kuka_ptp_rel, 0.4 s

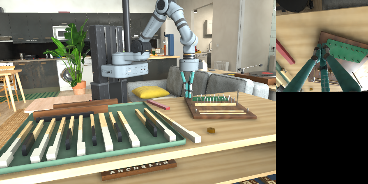R joints -12 9 34 117 -9 33 -12, 548 53 36, 1 0 -100, -13 99 -1, 5. Torso joints 722. Base. Camera 1138 -908 303, -70 68 -21, 70 71 -4

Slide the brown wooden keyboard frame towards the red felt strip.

PTP_REL {A1 0.21, A2 -0.03, A3 -1.09, A4 1.85, A5 0.23, A6 -0.80, A7 -1.01}
GRIP(0.0)
